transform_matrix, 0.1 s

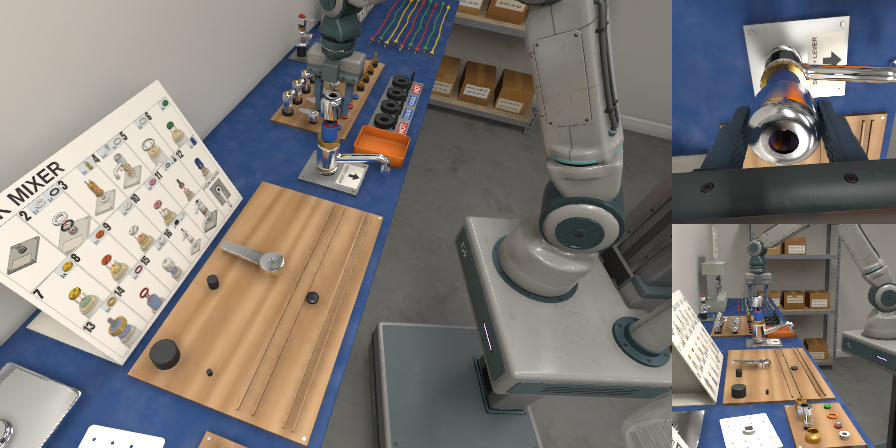R 474 -324 185, 0 0 -100, -95 30 0, 53. Camera 499 431 641, -6 -66 -75, -100 -1 9
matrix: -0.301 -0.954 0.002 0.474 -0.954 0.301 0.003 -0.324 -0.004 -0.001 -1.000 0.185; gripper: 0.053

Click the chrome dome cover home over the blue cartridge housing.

matrix: -0.301 -0.954 0.002 0.474 -0.954 0.301 -0.001 -0.323 0.000 -0.002 -1.000 0.171; gripper: 0.043
